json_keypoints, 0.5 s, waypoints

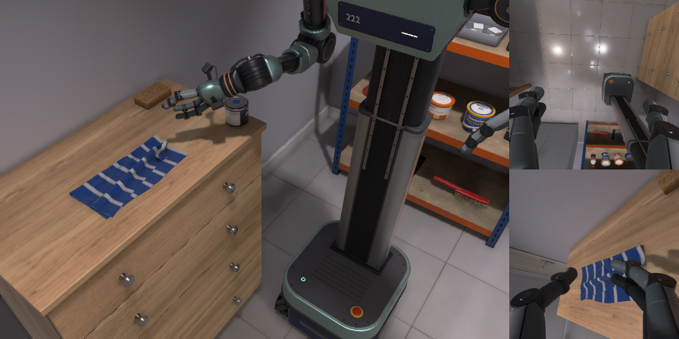R 411 -410 157, 58 -71 -41, -65 -10 -75, 44, tips 0 -31 146, 12 30 147, -12 30 146. L 411 363 377, 0 0 -100, 0 -100 0, 126, tips 0 75 145, 12 -74 147, -12 -74 147. Camera 1059 356 854, -58 -45 -68, -60 80 -1
{"right": {"points": [341.7, -325.6, 206.1, 432.2, -407.1, 181.5, 390.4, -413.5, 133.0], "thumb": [0.0, -31.2, 145.8], "index": [11.5, 30.2, 146.6], "middle": [-11.5, 30.4, 146.4]}, "left": {"points": [411.0, 362.6, 496.6, 410.7, 289.5, 376.6, 410.8, 435.6, 376.5], "thumb": [0.0, 75.2, 145.4], "index": [11.5, -74.1, 146.5], "middle": [-11.5, -74.1, 146.5]}}

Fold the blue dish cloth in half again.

{"right": {"points": [391.2, -337.8, 204.5, 441.8, -424.8, 137.3, 421.3, -414.1, 115.4], "thumb": [0.0, -14.2, 143.7], "index": [11.5, 15.4, 145.2], "middle": [-11.5, 15.9, 145.0]}, "left": {"points": [411.2, 362.2, 496.5, 411.1, 289.2, 376.5, 411.1, 435.3, 376.5]}}
